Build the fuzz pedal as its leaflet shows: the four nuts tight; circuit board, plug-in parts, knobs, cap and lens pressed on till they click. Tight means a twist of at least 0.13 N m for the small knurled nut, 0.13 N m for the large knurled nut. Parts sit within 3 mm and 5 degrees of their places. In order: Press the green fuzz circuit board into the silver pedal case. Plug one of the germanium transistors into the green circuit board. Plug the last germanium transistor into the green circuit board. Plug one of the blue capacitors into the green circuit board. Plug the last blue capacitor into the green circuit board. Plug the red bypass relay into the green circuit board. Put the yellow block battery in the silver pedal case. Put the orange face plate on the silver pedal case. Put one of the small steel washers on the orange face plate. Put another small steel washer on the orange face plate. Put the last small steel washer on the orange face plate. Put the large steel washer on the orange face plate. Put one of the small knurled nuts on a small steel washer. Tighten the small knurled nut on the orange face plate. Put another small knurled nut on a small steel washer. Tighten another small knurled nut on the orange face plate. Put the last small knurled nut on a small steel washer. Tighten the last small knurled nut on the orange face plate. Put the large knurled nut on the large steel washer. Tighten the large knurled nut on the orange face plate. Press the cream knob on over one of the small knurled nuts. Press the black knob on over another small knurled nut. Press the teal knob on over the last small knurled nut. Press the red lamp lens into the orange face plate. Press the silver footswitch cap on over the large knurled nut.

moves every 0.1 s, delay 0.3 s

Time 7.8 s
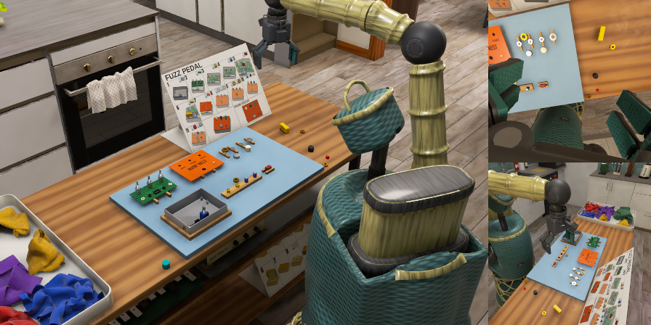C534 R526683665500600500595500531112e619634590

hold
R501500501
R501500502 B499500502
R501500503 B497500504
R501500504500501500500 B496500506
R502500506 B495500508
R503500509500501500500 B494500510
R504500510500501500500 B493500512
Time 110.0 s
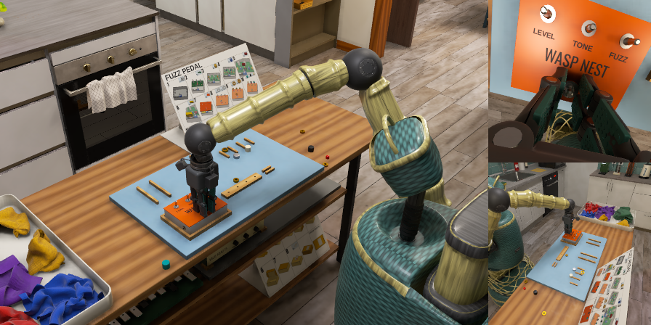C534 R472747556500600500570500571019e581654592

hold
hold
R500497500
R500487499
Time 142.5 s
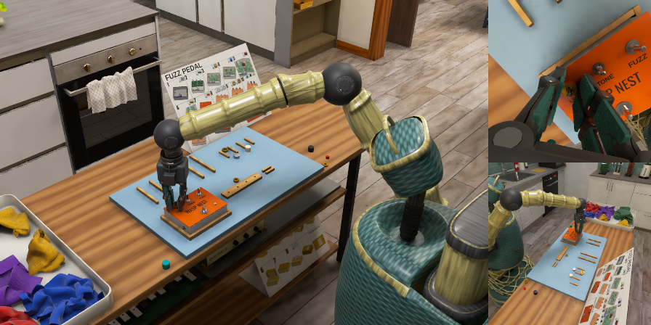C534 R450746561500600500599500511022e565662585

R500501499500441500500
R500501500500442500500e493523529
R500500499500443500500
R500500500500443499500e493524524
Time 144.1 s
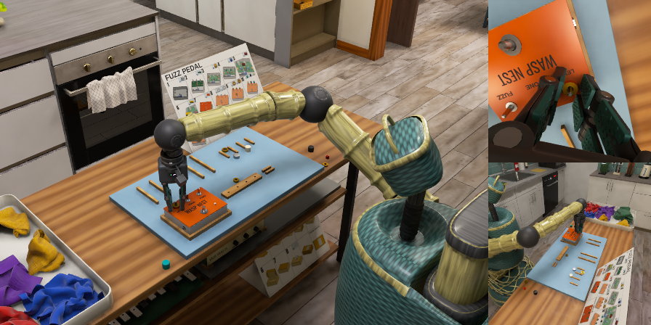C534 R451746561500600500406500466022e554699622

R500500500501446500500e493519505
R500500500500446500500
R500500499500446500500e493516503
R500500499500447500500
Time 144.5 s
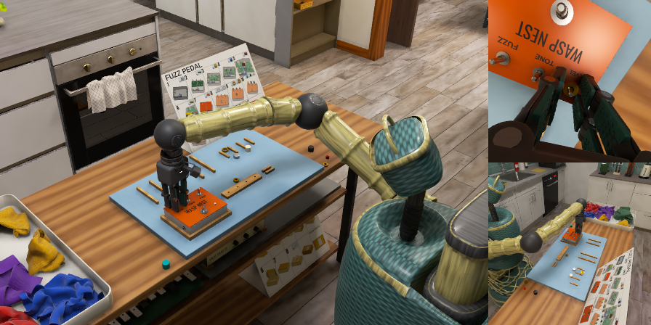C534 R450746561500600500460500408022e551707625

R500501500500457500487e494513502
R500500500500477500500
R500500500501502500500
R500500500501529500500e502492498
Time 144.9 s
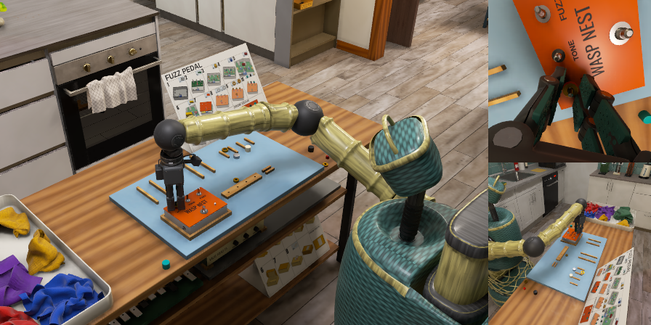C534 R450746561500600500532500405019e549713626

R500500500500546500500
R500500500500552500500e505485496
R500500500500553500500
R500500500500553500500e506484495
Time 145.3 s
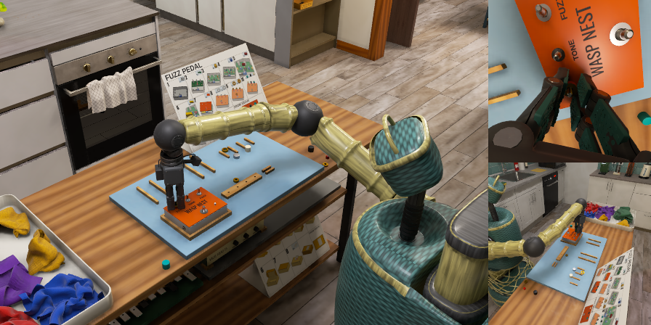C534 R450746561500600500501500400015e550710625

R500500500500554500500e505484495
R500500500500554500500e506483494
R500500500500555500500
R500500500501555500500e506480491
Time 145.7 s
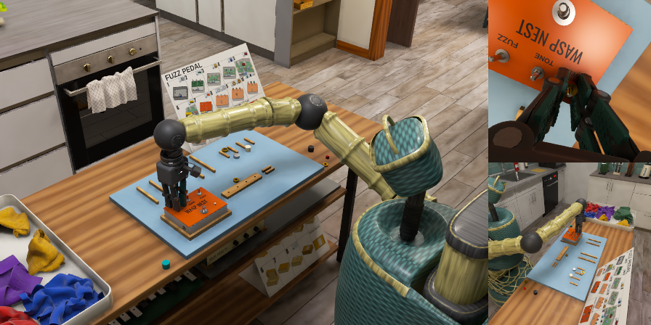C534 R450746561500600500430500429015e552704623

R500500500501555499500
R500500500500554500500e506481490
R500500500500555500500
R500500500500554500500e506479487
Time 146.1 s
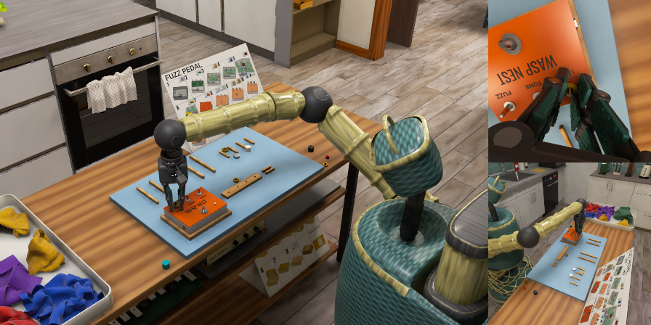C534 R450746561500600500400500503015e555695620

R500500500501555500500e506479487
R500500500501555500500
R500500500500556500500e507477482
R500500500500556500500
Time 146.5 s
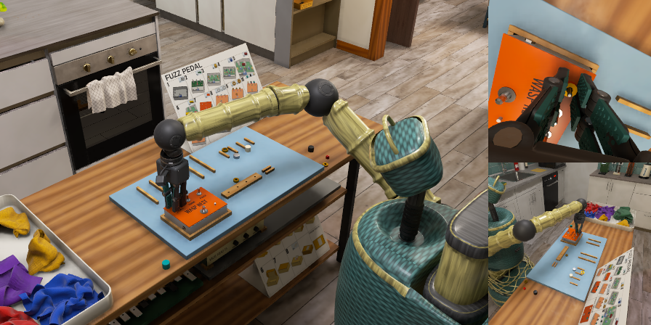C534 R450746561500600500426500567015e558688616

R500500500500557500500e506478478
R500500500501557499500
R500500500500558499500e505478474
R500500500501559500500e506478474
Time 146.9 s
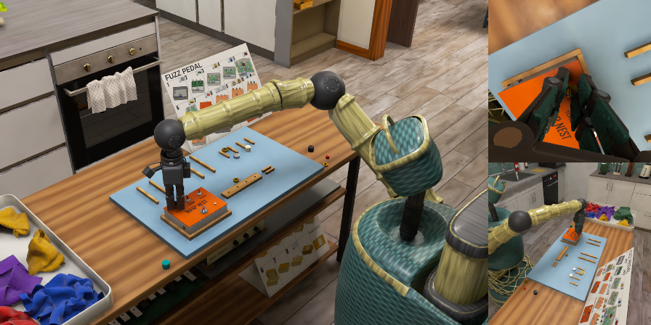C534 R450746561500600500511500599015e561676607

R500500500501560500500
R500500500501561500500e506477466
R500499500501561500500
R500499500501561500500e504481462
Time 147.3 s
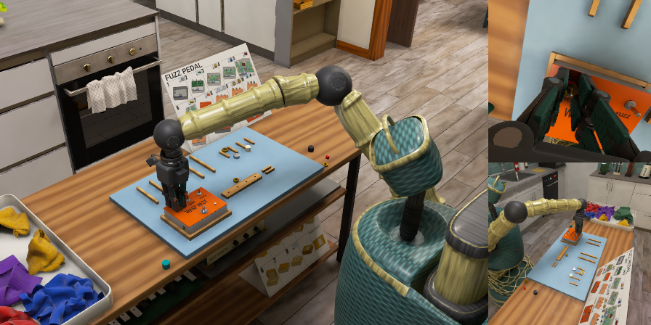C534 R450746561500600500583500556015e564667595

R500499499501546500500
R500499500500523500500
hold
R500499500500503500500
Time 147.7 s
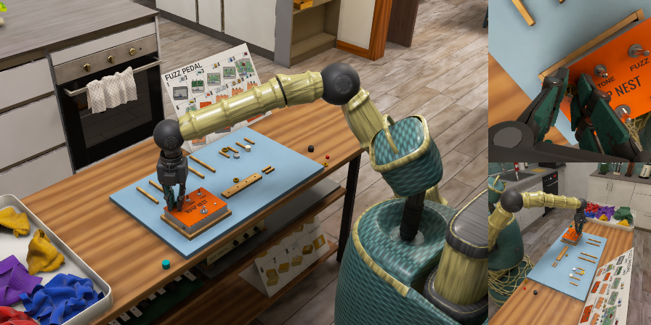C534 R450746561500600500598500480015e565660581

hold
R500499499500502500514
R500499499500502500507
hold
R500500500
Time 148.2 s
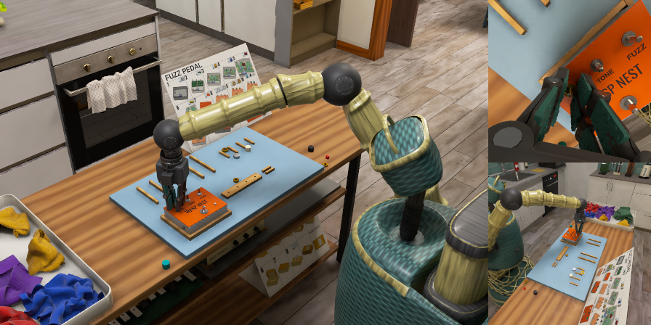C534 R450746561500600500597500475015e565659580

hold
R500492500
R500479500
R508470504500497501500
